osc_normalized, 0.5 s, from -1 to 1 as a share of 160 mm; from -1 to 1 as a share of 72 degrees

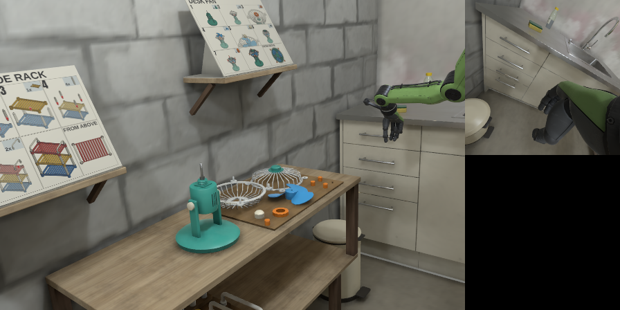R 449 -543 128, 7 6 -100, -31 -95 -8, 38, tips 15 20 124, 24 73 125, 6 73 125, -10 40 66. Base. Camera 52 1304 613, 53 -80 -27, -84 -53 -7

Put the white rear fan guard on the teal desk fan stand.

[-0.005, -0.003, 0.002, 0.001, -0.001, 0.000, 0.20, 0.000, 0.000, 0.000, 0.000, 0.000, 0.000, 0.000, 0.000, 0.000, 0.000, 0.000, 0.000, -0.219, -0.011, 0.089]
